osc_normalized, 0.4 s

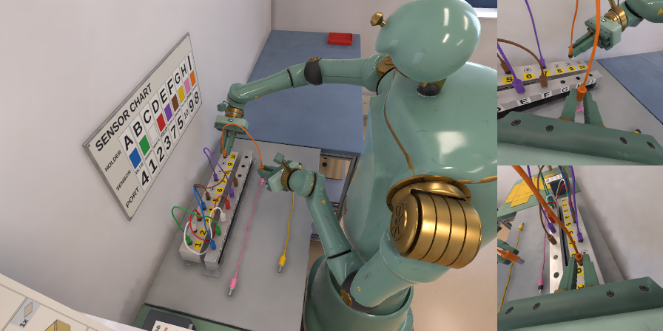R 568 -174 117, 6 80 -59, 100 -7 0, 12. L 414 -107 116, 74 -52 -43, -57 -82 0, 14. Base. Camera 269 549 836, 20 -67 -72, -97 -24 -5

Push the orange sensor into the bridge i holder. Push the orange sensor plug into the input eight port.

[0.040, 0.111, -0.030, 0.002, 0.003, -0.011, 1.00, 0.020, -0.081, 0.004, 0.000, -0.001, 0.074, 1.00, 0.000, 0.000, 0.000]
